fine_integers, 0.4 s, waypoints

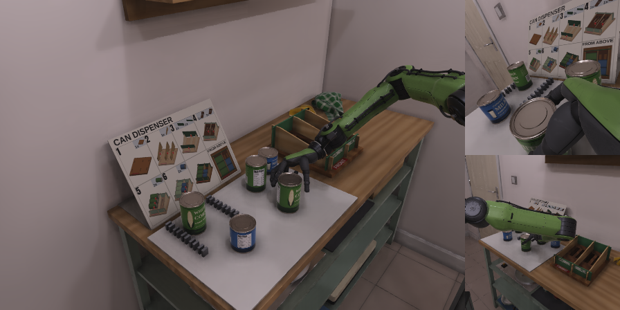R 454 -343 891, 33 72 -62, 91 -41 0, 91, tips 15 -7 124, 24 98 127, 6 100 126, -10 40 66. Base. Camera 699 522 1541, -6 -85 -52, -100 9 -2
45425,-34322,89060,-20731,-13347,-10104,9082,1516,-670,12446,2350,9805,12663,634,10020,12552,-1001,4006,6580,0,0,0

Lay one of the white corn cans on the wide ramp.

45618,-34162,86545,-20647,-13387,-10033,9398,1526,-641,12427,2439,10479,12293,630,10038,12551,-1000,4006,6589,-1,-1,-1
